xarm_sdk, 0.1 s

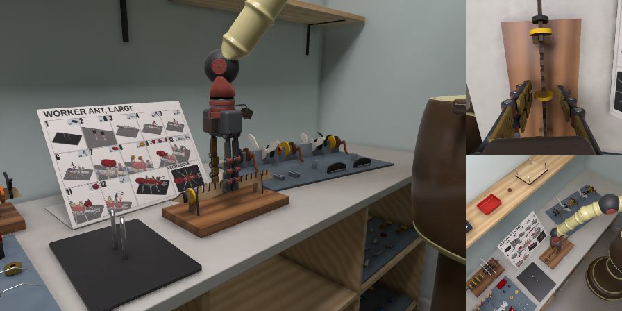R 334 572 85, 0 0 -100, 94 35 0, 46. Base. Camera -431 849 338, 90 -36 -23, -37 -93 0
arm.set_servo_cartesian([333.5, 572.2, 85.0, -179.9, -0.3, 110.6])
arm.set_gripper_position(296)
base.move(0.0, 0.0, 0.0)

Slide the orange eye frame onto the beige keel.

arm.set_servo_cartesian([332.4, 570.8, 108.7, -179.9, -0.4, 110.6])
base.move(0.0, 0.1, 0.0)
